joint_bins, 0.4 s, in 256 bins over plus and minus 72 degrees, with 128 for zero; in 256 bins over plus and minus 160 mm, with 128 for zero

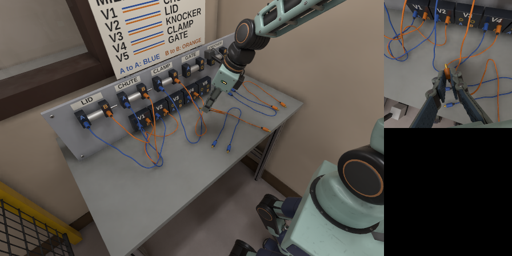R joints 33 9 20 123 20 31 -49, 494 -55 968, 37 14 -92, 33 -94 -1, 12. Torso joints 303. Camera 179 384 1420, 46 -51 -72, -77 -64 -4

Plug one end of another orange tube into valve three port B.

103 145 108 104 92 126 205 0 128
